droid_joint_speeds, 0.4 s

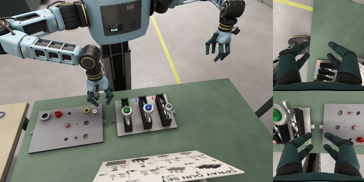R joints 109 63 -115 131 -94 77 -10, 385 -207 152, 10 0 -100, -22 -98 -2, 30, tips 19 -23 131, 19 23 131, -19 23 131, -19 -23 131. L joints 60 96 -54 121 -86 89 21, 380 400 216, 9 -1 -100, 99 -9 9, 49, tips 19 33 131, 19 -33 131, -19 -33 131, -19 33 131. Torso joints 770. Base. Camera 830 -237 715, -59 26 -77, 40 92 1

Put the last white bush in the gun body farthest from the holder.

[-0.19, 0.40, -0.42, 0.12, -0.47, -0.45, -1.90, 0.71, 0.000, 0.000, 0.000, 0.000, 0.000, 0.000, 0.000, 0.000, 0.000, 0.000, 0.000, 0.000, 0.00, 0.00, 0.00, 0.00, 0.00, 0.00, 0.00, 0.56, 0.000, 0.000, 0.000, 0.000, 0.000, 0.000, 0.000, 0.000, 0.000, 0.000, 0.000, 0.000, 0.001, 0.000, 0.000, 0.000]
